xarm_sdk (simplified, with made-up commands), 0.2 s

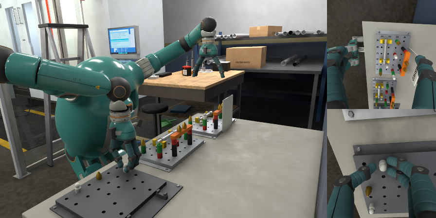R 427 -301 33, 0 -1 -100, 100 -1 0, 18, tips 0 -18 145, 12 18 147, -12 17 147. L 417 333 226, 0 0 -100, 100 -1 0, 126, tips 0 75 145, 12 -74 147, -12 -74 147. Base. Camera 908 -757 390, -56 78 -27, 82 57 -4
right.set_servo_cartesian([427.3, -300.8, 32.9, 180.0, 0.8, 89.4])
right.set_gripper_position(123)
right.move_thumb(0.0, -18.0, 145.2)
right.move_index(11.5, 17.7, 147.0)
right.move_middle(-11.5, 17.1, 146.7)
left.set_servo_cartesian([416.5, 333.2, 226.3, 179.8, 0.1, 89.3])
left.set_gripper_position(850)
left.move_thumb(0.0, 75.1, 145.4)
left.move_index(11.5, -74.0, 146.6)
left.move_middle(-11.5, -74.0, 146.6)
base.move(0.0, 0.0, 0.0)

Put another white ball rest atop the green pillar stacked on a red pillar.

right.set_servo_cartesian([427.3, -300.8, 28.9, 179.9, 0.7, 89.4])
right.set_gripper_position(124)
right.move_thumb(0.0, -18.3, 145.0)
right.move_index(11.5, 17.6, 147.0)
right.move_middle(-11.5, 17.3, 147.2)
base.move(0.0, -0.1, 0.0)
